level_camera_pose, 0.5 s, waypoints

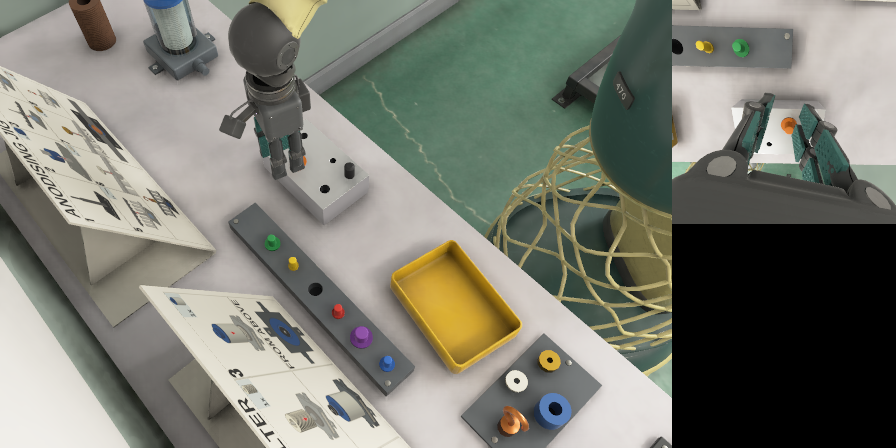R -95 754 568, 0 100 0, -44 0 90, 36. Camera 868, -1 86 51, 100 1 0
R476689392500600500456500590036

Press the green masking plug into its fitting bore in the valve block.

R469694365500600500456500590036
